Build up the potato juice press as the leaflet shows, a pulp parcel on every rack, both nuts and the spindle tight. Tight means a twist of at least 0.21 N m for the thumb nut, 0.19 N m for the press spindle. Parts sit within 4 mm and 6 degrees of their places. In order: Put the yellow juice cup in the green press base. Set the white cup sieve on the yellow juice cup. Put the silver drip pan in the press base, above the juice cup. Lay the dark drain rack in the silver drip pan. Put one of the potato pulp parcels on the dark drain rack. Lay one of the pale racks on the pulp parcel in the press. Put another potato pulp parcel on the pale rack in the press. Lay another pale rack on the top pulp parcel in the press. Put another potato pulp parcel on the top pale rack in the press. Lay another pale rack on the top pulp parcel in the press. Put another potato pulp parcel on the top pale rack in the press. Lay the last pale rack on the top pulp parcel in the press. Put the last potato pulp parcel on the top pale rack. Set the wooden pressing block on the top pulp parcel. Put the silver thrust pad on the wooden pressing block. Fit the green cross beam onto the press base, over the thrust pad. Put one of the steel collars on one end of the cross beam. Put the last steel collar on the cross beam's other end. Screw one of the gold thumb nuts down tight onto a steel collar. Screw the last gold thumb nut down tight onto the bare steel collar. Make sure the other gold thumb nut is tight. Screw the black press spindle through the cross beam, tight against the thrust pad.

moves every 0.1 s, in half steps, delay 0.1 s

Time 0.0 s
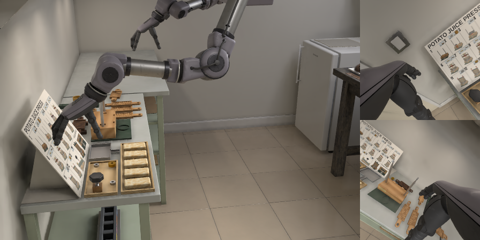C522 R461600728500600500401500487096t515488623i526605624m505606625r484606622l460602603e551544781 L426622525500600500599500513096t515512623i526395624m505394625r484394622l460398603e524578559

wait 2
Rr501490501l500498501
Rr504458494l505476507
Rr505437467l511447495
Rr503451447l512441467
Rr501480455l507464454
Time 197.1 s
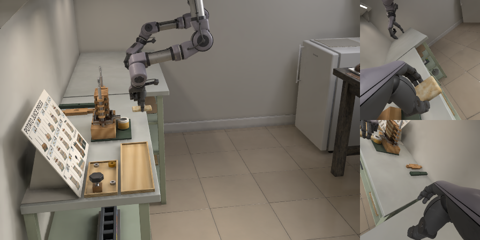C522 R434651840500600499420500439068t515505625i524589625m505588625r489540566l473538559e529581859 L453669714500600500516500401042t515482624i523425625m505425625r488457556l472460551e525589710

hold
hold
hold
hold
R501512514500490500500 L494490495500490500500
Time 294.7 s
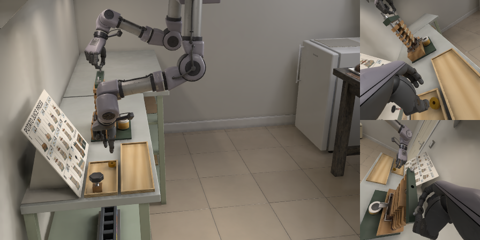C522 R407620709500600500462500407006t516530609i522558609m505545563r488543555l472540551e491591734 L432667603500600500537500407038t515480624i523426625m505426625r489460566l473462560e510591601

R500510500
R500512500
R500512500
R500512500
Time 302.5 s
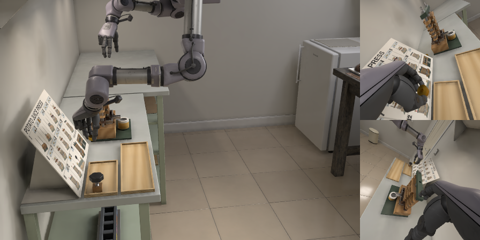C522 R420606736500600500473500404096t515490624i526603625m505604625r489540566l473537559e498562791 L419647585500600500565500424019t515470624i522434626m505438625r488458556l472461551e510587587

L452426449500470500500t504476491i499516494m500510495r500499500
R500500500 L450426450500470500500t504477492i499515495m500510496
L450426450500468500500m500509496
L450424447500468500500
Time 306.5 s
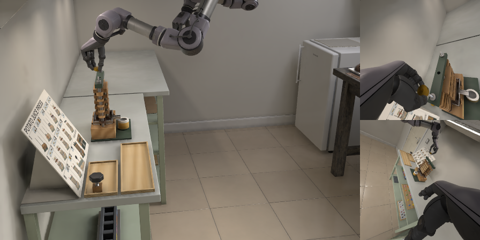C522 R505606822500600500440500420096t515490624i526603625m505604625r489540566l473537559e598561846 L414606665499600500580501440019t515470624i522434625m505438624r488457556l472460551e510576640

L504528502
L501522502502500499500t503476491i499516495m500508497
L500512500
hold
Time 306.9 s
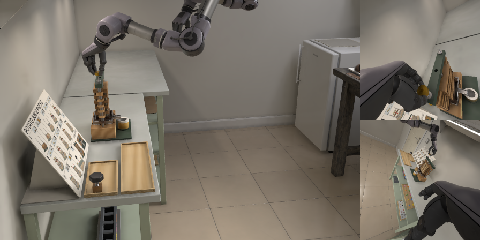C522 R505606822500600500440500420096t515490624i526603625m505604625r489540566l473537559e598561846 L414612666500600501580500440019t515470624i522434625m505438625r488457556l472460551e512577642

hold
hold
hold
L499500498
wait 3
L500500500
L499504498497500500500
L499508498
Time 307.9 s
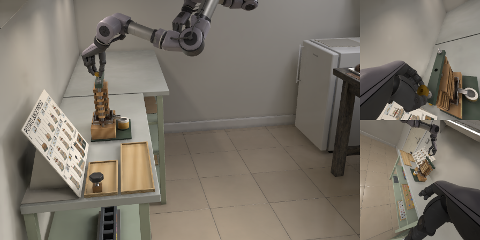C522 R505606822500600500440500420096t515490624i526603625m505604625r489540566l473537559e598561846 L414612665500600501580500440019t515470624i522434626m505438625r488457556l472460551e512577642

L500510500
L502510499
L502512499
L502510499
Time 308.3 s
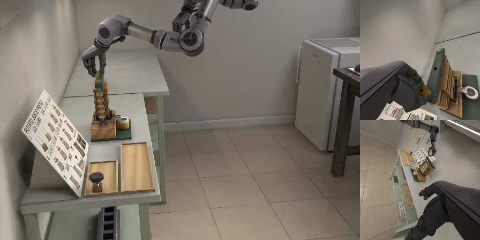C522 R505606822500600500440500420096t515490624i526603625m505604625r489540566l473537559e598561846 L414614665500600500580500439019t515470624i522434626m505438625r488457556l472460551e512578643

L502510499
L500510500
L500510500
L500506497
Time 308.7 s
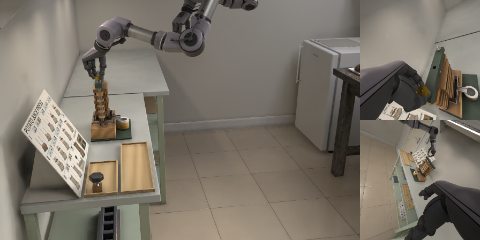C522 R505606822500600500440500420096t515490624i526603625m505604625r489540566l473537559e598561846 L414616666500600500580500440019t515470624i522434626m505438625r488457556l472460551e512578643

L502500499
hold
hold
L500500497t505477492
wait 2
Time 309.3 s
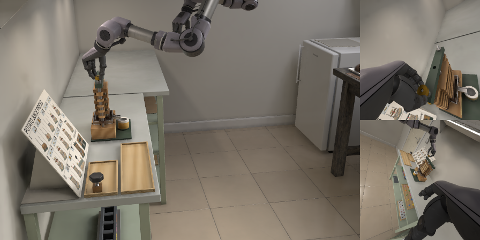C522 R505606822500600500440500420096t515490624i526603625m505604625r489540566l473537559e598561846 L414616665500600500580500439019t515470624i522434626m505438625r488457556l472460551e512578643

L500500500500514500500
L501498502500530500500
L501498502500546500500
L501500502500560500500t502482494i499513496m500506498
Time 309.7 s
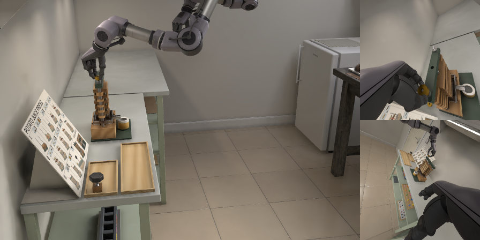C522 R504606822500600500440500420096t515490624i526603625m505604625r489540566l473537559e598561846 L414616666500600500571500429019t516470624i522433626m505438625r488457556l472460551e510577642

L503500500500580500500t501494498i500504499m500502499
L503500500502586499500t500501500i500499500m500499500
L503498500502560499500
L503498500499518498500t500501500
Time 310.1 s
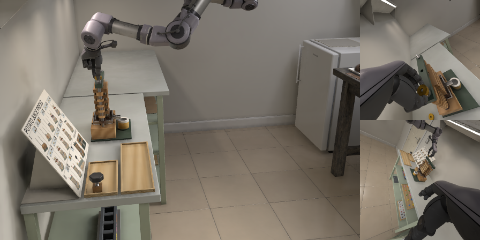C522 R504606822499600500440500420096t515490624i526603625m505604625r489540566l473537559e598561846 L414616666500600500524500403022t516471624i522431626m505436625r488457556l472460551e499571644

L504502499499460498500t500501500i500500499m500500499
L502502499499414498500t500503500i500498500m500498500
L502502499500392500500t500505500i500495500m500494500r500501503l500501502
L500500500501386502500m500494500r500502506l500501504
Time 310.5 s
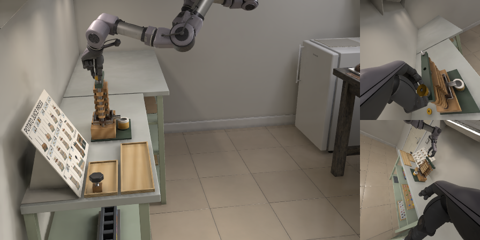C522 R505606822500600500440500420096t515490624i526603625m505604625r489540566l473537559e598561846 L414616665501600499556499417027t516474624i523430626m505433625r488457556l472460551e503573643

L498498501501388502500t499503500i500499499r500503507l500501504
L498498501500388503500t499501500i500501500m500499500r500502506l500501505
L497498502500386503500i500502500l500501504
L500498503498386501500r500500502l500501503
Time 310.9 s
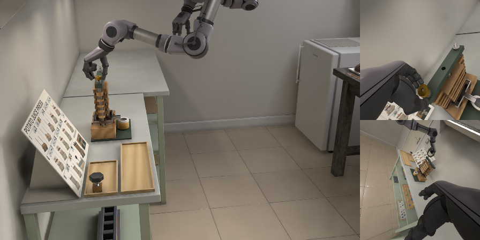C522 R505606822500600500440500420096t515490624i526603625m505604625r489540566l473537559e598561846 L414616665501600500599499483034t515477624i523428625m505428625r489460564l473462557e516582650

L498496501498388501500
L498496501497386502500r500500501l500500501
L498498501497386502500
L498498501497388502500
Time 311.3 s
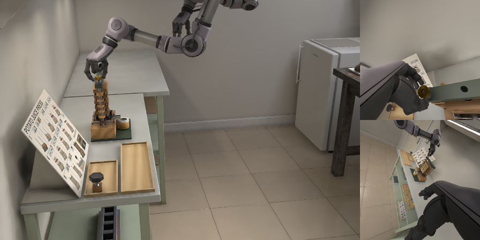C522 R505606822500600500440500420096t515490624i526603625m505604625r489540566l473537559e598561846 L414616665501600501581499559033t515477624i523429625m505429625r489460566l473462559e514586670

L498496501497388500500
L498496501497388500500t500501500i500502500m500502500
L498496501497386500500i500505500m500505500
L498496501496392501500i500505500m500505500
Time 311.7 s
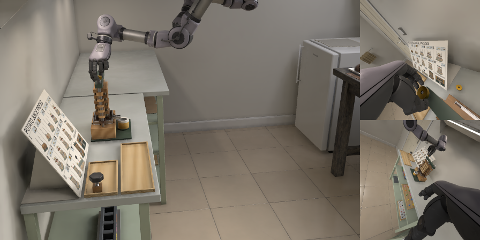C522 R505606822500600500440500420096t515490624i526603625m505604625r489540566l473537559e598561846 L415616665501600501514499599034t514479624i523430625m505430625r489460566l473462559e501579683

L497494500496432501500i500505500m500505500
L499496498498482501500t501499500i500501500m500501500
L502502499500538500500t501490499i500504499m500503499r500500499l500500499
L500502500500584500500t502479495i499509497m500508496r500500497l500500497
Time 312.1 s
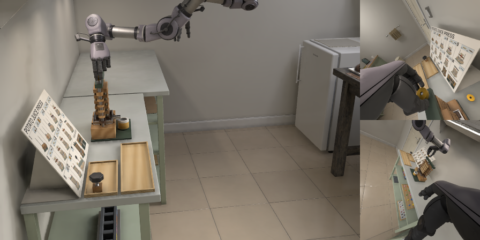C522 R505606822500600500440500420096t515490624i526603625m505604625r489540566l473537559e598561846 L414616665500600500479500598029t515479624i522435625m505435625r489460566l473462559e490571687

L500500500500606500500t502470490i499514495m500513494
L502500496500612500500t502471490i499512496r500500497l500500498
L502500496498614501500t501472490i499513495m500512495r500500497l500500498
L502498496500612503500l500500498
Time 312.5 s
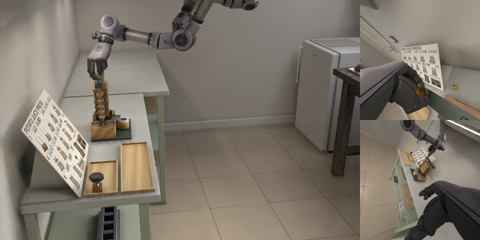C522 R505606822500600500440500420096t515490624i526603625m505604625r489540566l473537559e598561846 L414616666501600500550499586020t518473624i522438624m505438624r489460562l473462556e505582682

L502498496501614502500t500472490i499513496r500500497l500500498
L502498493501612502500t499473491m500511496l500499498
L502498493500612503500t499475491i499512496r500499497l500499498
L502498493500612503500t498477492m500510496l500499498
